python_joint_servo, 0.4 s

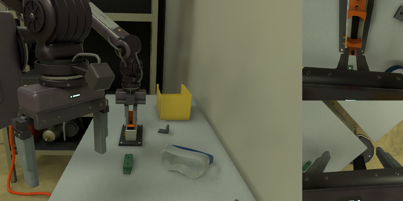R joints 142 -1 -123 94 -51 49 -172, 441 48 254, 0 0 -100, 0 -100 0, 110. L joints 45 142 -83 128 -50 13 33, 123 529 90, 0 0 -100, 77 64 0, 17. Torso joints 705. Base. Camera 751 -150 460, -59 75 -30, 78 62 2
right.servo_j([2.480, -0.024, -2.152, 1.645, -0.886, 0.864, -3.009])
right.gripper.move(0.110)
left.servo_j([0.777, 2.486, -1.456, 2.241, -0.869, 0.229, 0.570])
left.gripper.move(0.017)
torso.move(0.705)
base.move(0.000, 0.000, 0.000)

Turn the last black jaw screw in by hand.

left.servo_j([0.776, 2.483, -1.453, 2.241, -0.872, 0.230, 0.573])
left.gripper.move(0.011)
